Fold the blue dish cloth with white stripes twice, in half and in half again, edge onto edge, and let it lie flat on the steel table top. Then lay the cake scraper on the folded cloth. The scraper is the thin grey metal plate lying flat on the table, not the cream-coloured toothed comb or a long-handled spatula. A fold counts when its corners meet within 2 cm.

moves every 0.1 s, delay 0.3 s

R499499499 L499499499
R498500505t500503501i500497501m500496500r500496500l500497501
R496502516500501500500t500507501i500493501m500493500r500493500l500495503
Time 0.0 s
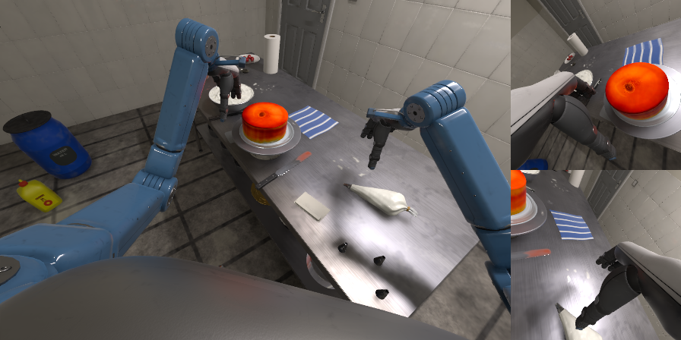C548 R602621383500600500523500597136t521485675i530648677m506649678r482650673l460647646e644618271 L478602423500600500476500403136t521515675i530352677m506351678r482350673l460353646e423624340

R493504529500502500500t500510501i500490501m500490500r500491500l500494503 L500499499
R490506539500503500500t500510500i500491500m500490500r500490500l500495503
R489507546501504499500t500510500i500491500m500490500r500490500l501494503
R489507548502504499500t500510500i500491500m500490500r500490500l500495502
R488507549502504499500t500510500i500490500m500490500r500490500l500493503
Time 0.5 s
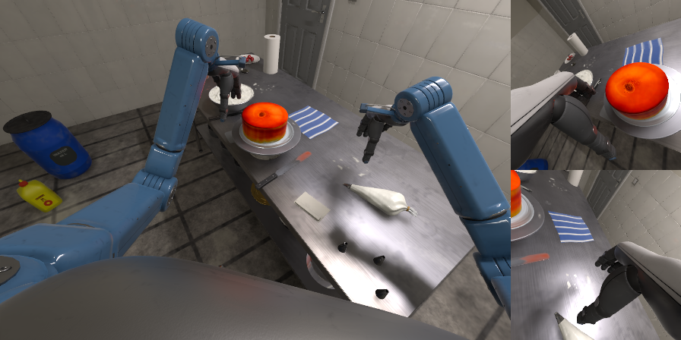C548 R600623392499600499525501597124t521494677i530638678m506640678r482641673l461639650e641618277 L478602423500600499476499403136t521515675i530352677m506351678r482350673l460353646e423624340

R489507549502504499500t500510500i500490500m500490500r500490500l500492503
R488507549502504499500t500510500i500490500m500489500r500490500l500493502
R489508549503504499500t500511500i500490500m500489500r500489500l500492501
R489508549503504499500t500510500i500490500m500489500r500489500l500492500
R489508549503504499500t500510500i500489500m500490500r500489500l500491500
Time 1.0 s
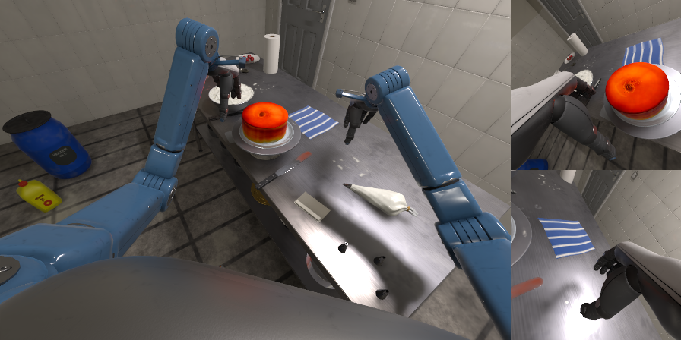C548 R595627418500600498532502595091t521510677i530622678m506623678r482623673l461629654e627614295 L478602423500600499476499403136t521515675i530352677m506351678r482350673l460353646e423624340

R488507548503504499500t500509500i500489500m500490500r500490500l500490500e467478530
R489507546503503499500t500508500i500495500m500495500r500495500l500490500
R492504538503503499500t500502500i500497500m500496500r500497500l500495500
R494503527t500502500l500496500
R497501515504502499500t500504499i500496499l500497500
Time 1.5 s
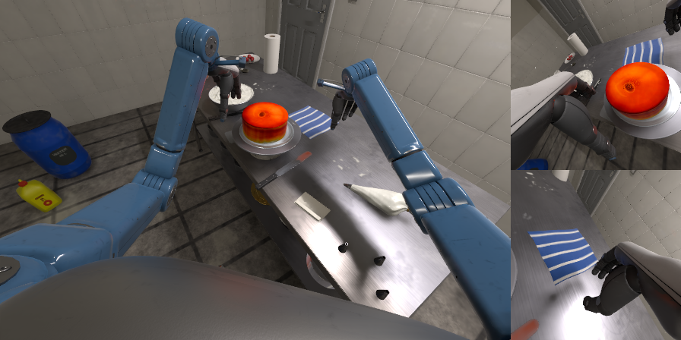C548 R589632444500600497538503593057t521526677i530605678m506605678r482606673l461613655e610604312 L478602423500600499476499403136t521515675i530352677m506351678r482350673l460353646e423624339

R499499506t500501500i500499500l500498500
hold
R501499498t500499500
hold
R498504502
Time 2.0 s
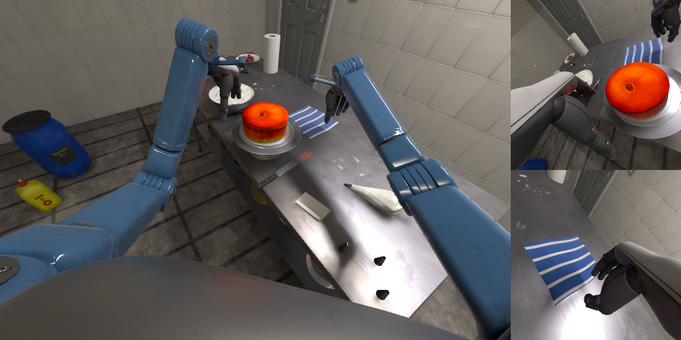C548 R587634455500600499540501592051t521530676i530602678m506603678r482604673l461607655e599596320 L478602423500600499476499403136t521515675i530352677m506351678r482350673l460353646e423624339

R495510508
R491519513
R488525517501500500500
R487527516
R490525513
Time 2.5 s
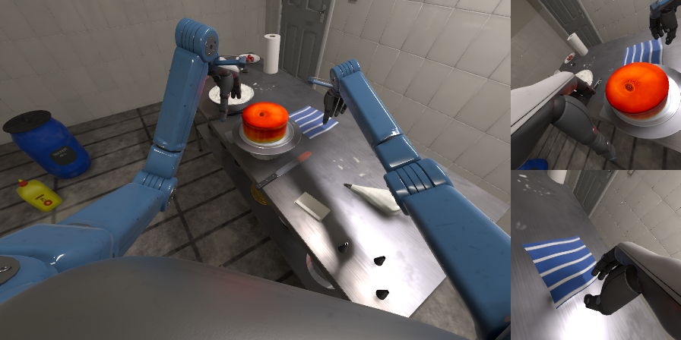C548 R586637458500600500540500591052t521530676i530603678m506603678r482604673l461607655e598596320 L478602423500600499476499403136t521515675i530352677m506351678r482350673l460353646e423624339

R494522508 L500498498
R497520504
R499512501
R500504498
hold
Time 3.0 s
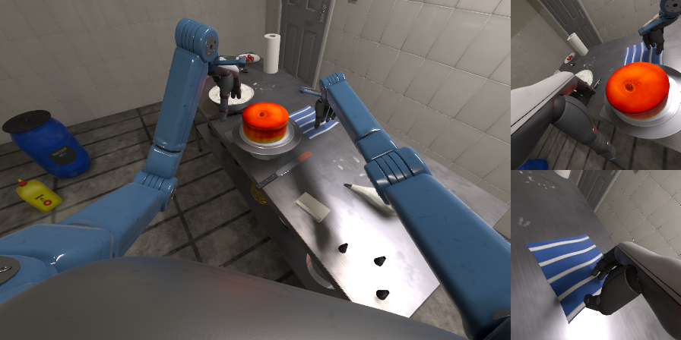C548 R581651465500600499540501592052t521530676i530603678m506603678r482604673l461607655e586592325 L478602423500600499476499403136t521515675i530352677m506351678r482350673l460353646e423624339

hold
hold
R500500498 L501499499
R500501498
R500501498
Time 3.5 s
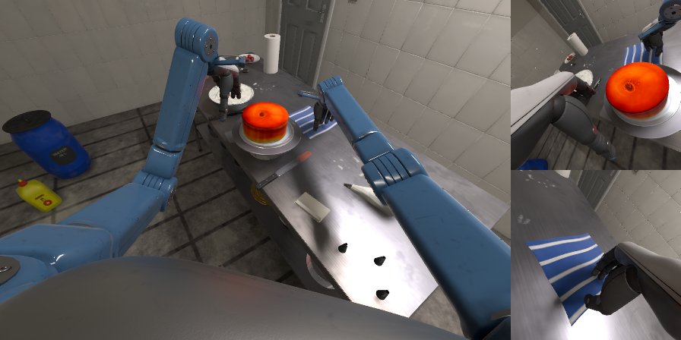C548 R580653466500600501540499591052t521530676i530603678m506603678r482604673l461607655e584593325 L478602423500600499476499403136t521515675i530352677m506351678r482350673l460353646e423624339

R501501497
R501501497
R501501497
R500500497
R500499497
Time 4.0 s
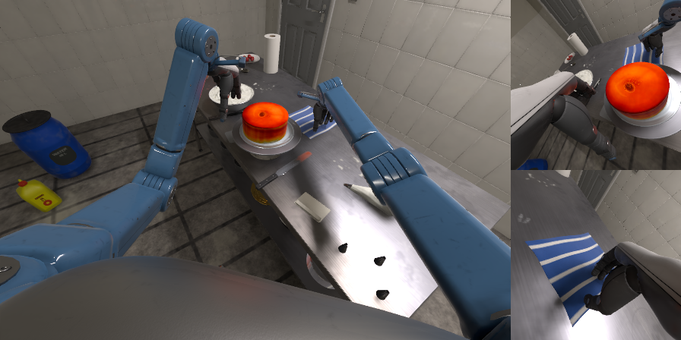C548 R581655466500600501540499591052t521530676i530603678m506603678r482604673l461607655e584593325 L478602423500600499476499403136t521515675i530352677m506351678r482350673l460353646e423624339

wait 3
R501500497
R500501497
R500502497
R500501498
hold
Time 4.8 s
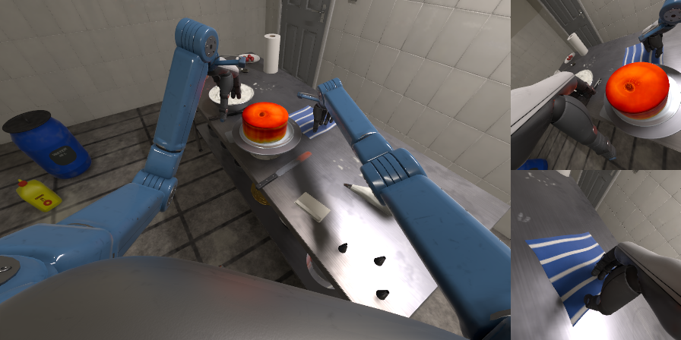C548 R581656466500600501540499591052t521530676i530603678m506603678r482604673l461607655e583593325 L478602423500600499476499403136t521515675i530352677m506351678r482350673l460353646e423624339

hold
hold
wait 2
R501499497
R501501497
R500502497
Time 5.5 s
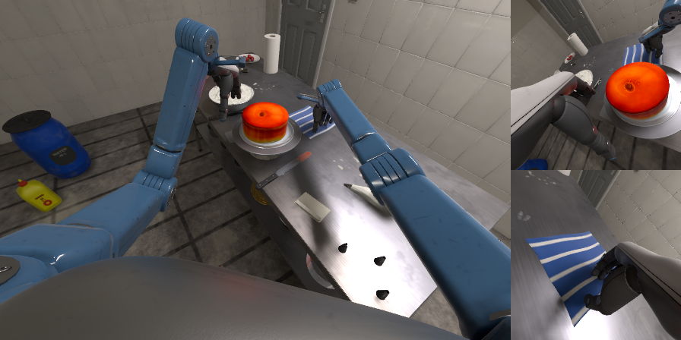C548 R580657466500600501540499591052t521530676i530603678m506603678r482604673l461607655e583593325 L478602423500600499476499403136t521515675i530352677m506351678r482350673l460353646e423624339

R500501497
hold
Rt500500501i500501500
hold
hold
R502502495
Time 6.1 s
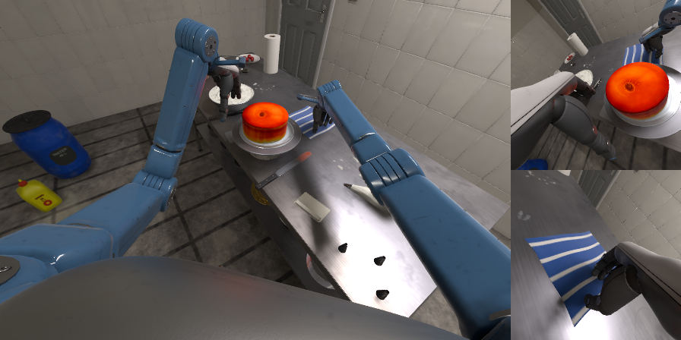C548 R580657466500600501540499591052t521530676i530603678m506603678r482604673l461607655e583593326 L478602423500600499476499403136t521515675i530352677m506351678r482350673l460353646e423624339

R509502488501498500500
R517502480501496500500
R524502474500495500500
R525503472499494501500
R526503471499494501500t499498500
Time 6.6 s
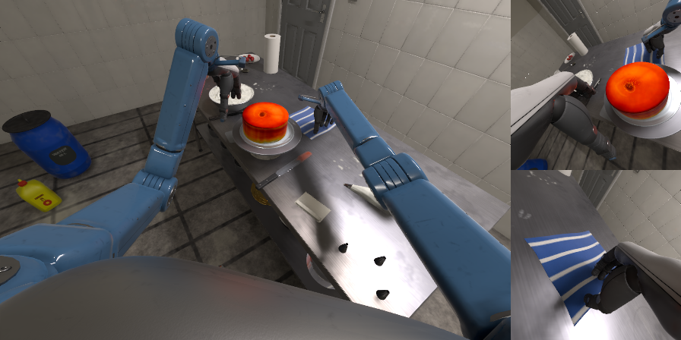C548 R582657464500600501539499592051t522531677i530604678m506603678r482604673l461607655e586596324 L478602423500600499476499403136t521515675i530352677m506351678r482350673l460353646e424624339

R526503471499494500500
R525503471499494500500
R525503471499494501500t499497500
R526503471499494501500
R526503471499494500500t498497500
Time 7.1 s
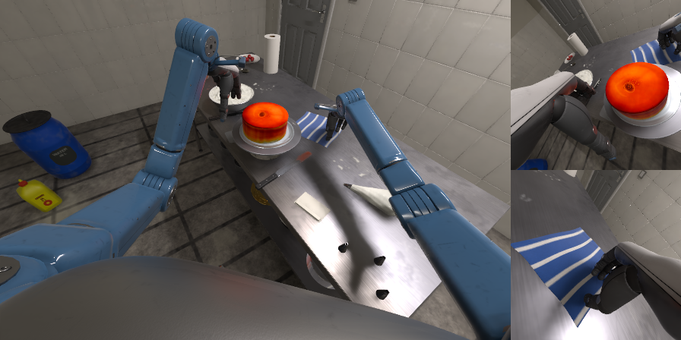C548 R594657450501600501529498596051t522531677i530604678m506603678r482604673l461607655e604609312 L478602423500600499476499403136t521515675i530352677m506351678r482350673l460353646e423624339

R525503471499494500500
R525503471499494501500t498497500
R526503471499494501500
R526503471499494500500i500499500
R525503471499494500500
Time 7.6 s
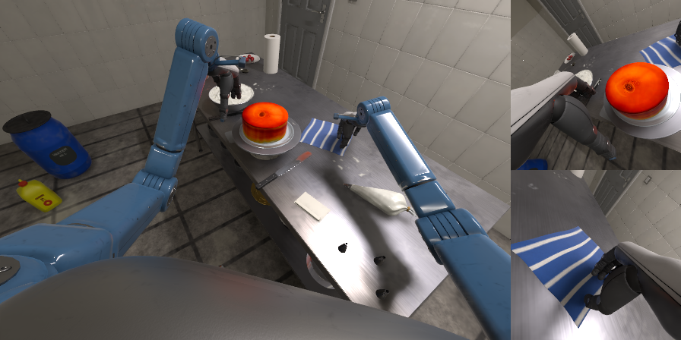C548 R606657436501600501519499598052t521530676i530604678m506603678r482604673l461607655e618617299 L478602423500600499476499403136t521515675i530352677m506351678r482350673l460353646e423624340

R525503471499494501500
R525503471499494501500
R525503471499494500500t500499501
R524503471499494500500i500500499
R523503472499495500500
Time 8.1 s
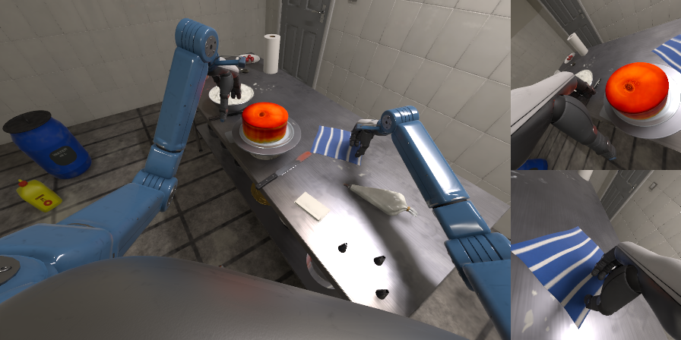C548 R618657422500600501508499600052t521529676i530603678m506603678r482604673l461607655e631620285 L478602423500600499476499403136t521515675i530352677m506351678r482350673l460353646e423624340

R521503475499495501500
R517503480499496501500i500501501
R510502488
Rt499496501
hold
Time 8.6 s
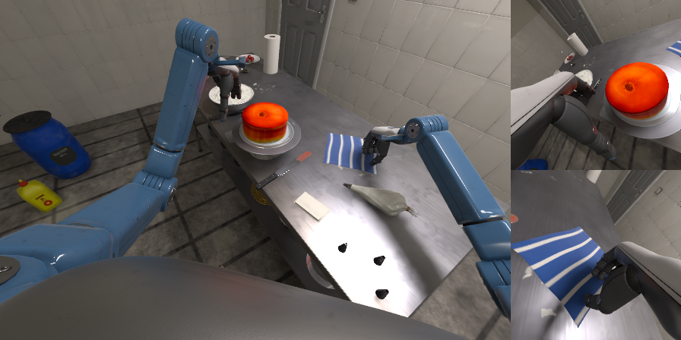C548 R630657409500600500498499600050t522531677i530603677m506603678r482604673l461607655e641620272 L478602423500600499476499403136t521515675i530352677m506351678r482350673l460353646e423624340

hold
hold
R500500498 L511495500500501500500t500498501i500502501m500502500r500502500l500501501
R500496498t500498500 L525491501500502500500t500495501i500505501m500506500r500506500l500504502
R501492498 L540487501501503500500t500492501i500508501m500509500r500509500l500506503
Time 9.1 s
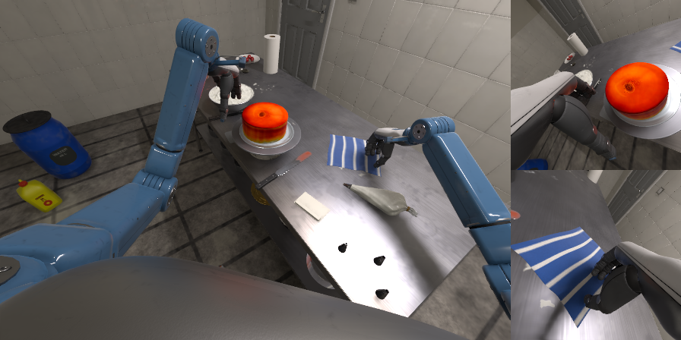C548 R631657408499600500497500600052t521529677i530603678m506603678r482604673l461607655e643620270 L478602423500600499476499403136t521515675i530352677m506351678r482350673l460353646e423624340

R501488498t500501499 L549485501501503500500t500491501i500507500m500510500r500510500l500506503
R500486499t500502499 L555487501501504500500t500490500i500503498m500510500r500510500
R500485500 L557490501501504500500t500490500m500510500r500510500l501503502e524480514
R501485500 L557494501501504499500t500490500i500504499m500510500r500510500l501504502e512476515
R502485500500501499500 L555496501501504499500t500490500i500507500m500510500r500510500l500506503e510475515
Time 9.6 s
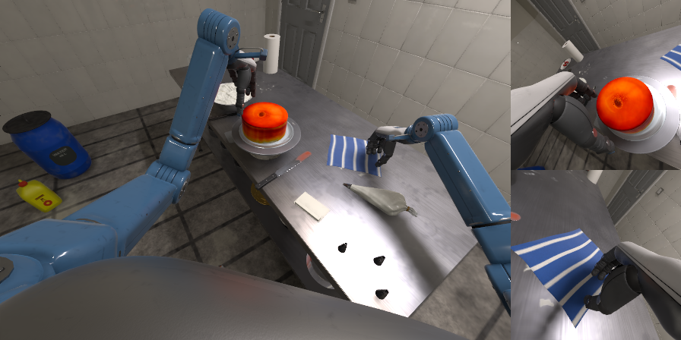C548 R631654407499600500497500600053t521528677i530603678m506603678r482604673l461607655e644619270 L496597424500600499472499404120t522505677i530365680m506362678r482362673l460360650e433620344

R503486501500502499500 L556498500501504498500t500489500i500509500m500510500r500510500l500506503e510474514
R504487501500502500500 L557499500501504498500t500490500i500510500m500510500r500510500l500507503e510471514
R505488502500502500500 L556499501501504498500t500490500i500510500m500511500r500510500l500509502e513469514
R506488502500503500500 L556499500501504498500t500491500i500510500m500511500r500510500l500510501e514468513
R506489502500503500500 L557500500501504497500t500491500i500510500m500511500r500510500l500509500e513464513
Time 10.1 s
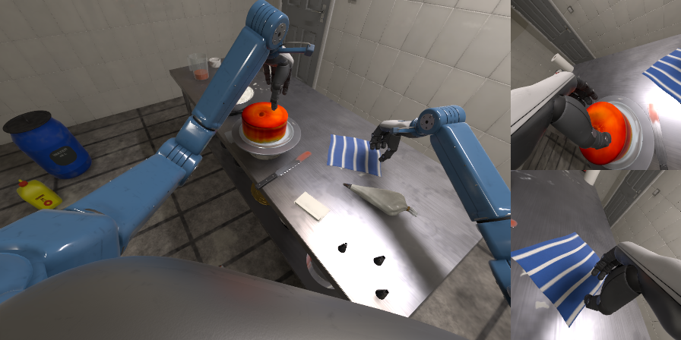C548 R633648408500600500499500600052t521529676i530603678m506603678r482604673l461607655e645617271 L526595425498600499465499406090t522488677i530374678m506379678r482379673l461369653e442606352

R506488501500503500500 L556501501501504497500t500491500i500510500m500505500r500505500l500509500e521467510
R506489501500503500500 L554505501501504497500t500493500i500511500m500505500r500505500l500509500e533480503
R507489502500503499500 L554510501501504497500t500494499i500504499r500504500l500510500
R507489502500503499500 L551521502501503498500t500502500i500501500m500501500r500501500l500501500
R506489502 L545530504501503498500t499500500i500502500m500501500r500501500l500501500
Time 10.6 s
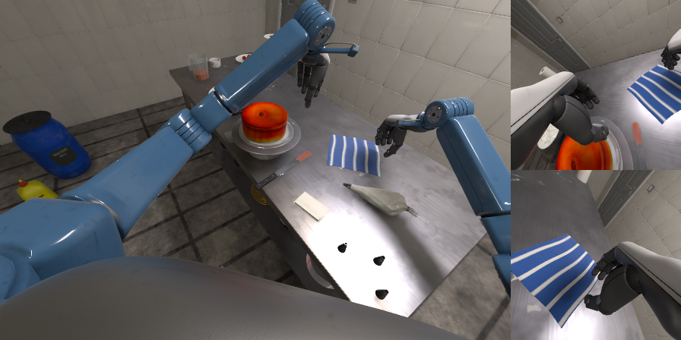C548 R636642409500600500504500600052t521529676i530603678m506603678r482604673l461607655e645614273 L557596426498600499458498409059t522473677i529391678m506394678r482392673l461385655e451587359

R506489502500502500500 L534541505t500491498i500506499m500503499l500502500
R506489502500503500500 L523549505t500499500i500501500m500501500l500501500
R505489502500503499500 L515553505502500498500i500499500m500499500l500502500
R505490502500502499500 L511551505e508520490
R504492501500502500500 L507542504
